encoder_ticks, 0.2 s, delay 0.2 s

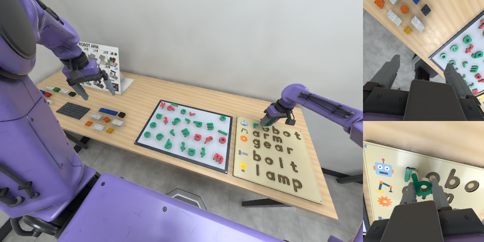R joints 108 32 46 63 -36 -81 18, 629 -307 55, 1 0 -100, 39 -92 0, 34. L joints 165 -9 -44 109 40 -78 7, 380 460 269, 0 0 -100, 56 -83 0, 94. Torso joints 705. Base. Camera 120 22 603, 56 18 -81, 31 -95 0
3278,2418,2568,2765,1640,1131,2258,34,3920,1948,1546,3293,2509,1159,2123,94,705,0,0,2048

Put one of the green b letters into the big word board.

3265,2446,2509,2683,1691,1135,2379,31,3920,1948,1546,3293,2508,1159,2123,94,705,0,0,2048
